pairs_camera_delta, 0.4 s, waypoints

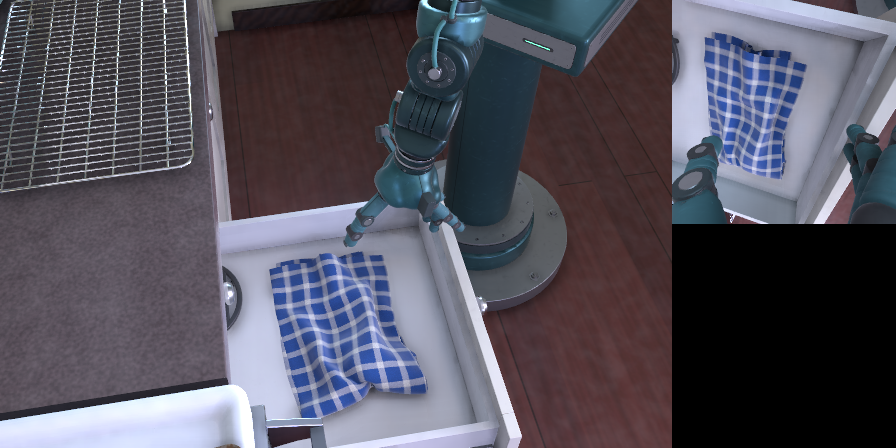R 91 6 1206, -14 66 73, 91 -20 36, 126, tips 0 -73 144, 35 103 129, 12 71 147, -12 71 147, -35 103 129. Camera 1102, -3 -63 -77

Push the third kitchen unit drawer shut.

position x=+162 y=-9 z=+7 rotation rx=-2.7 ry=-3.3 rz=+9.4 thumb thumb_x=+0 thumb_y=+0 thumb_z=+0 index index_x=+0 index_y=+0 index_z=+0 middle middle_x=+0 middle_y=+0 middle_z=+0 ring ring_x=+0 ring_y=+0 ring_z=+0 little little_x=+0 little_y=+0 little_z=+0
